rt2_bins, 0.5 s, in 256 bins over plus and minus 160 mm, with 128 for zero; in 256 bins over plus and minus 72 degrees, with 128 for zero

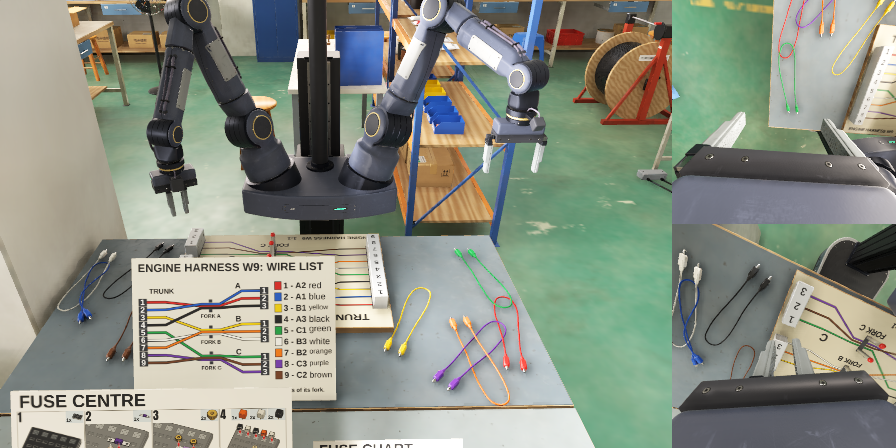R 249 -383 178, 0 0 -100, -45 89 0, 23. L 329 477 335, 0 0 -100, 0 -100 0, 110. Base. Camera 1473 27 878, -85 1 -52, 2 100 0

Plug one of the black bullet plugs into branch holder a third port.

0 97 87 87 128 128 67 201 128 128 128 128 128 128 0 128 128 128
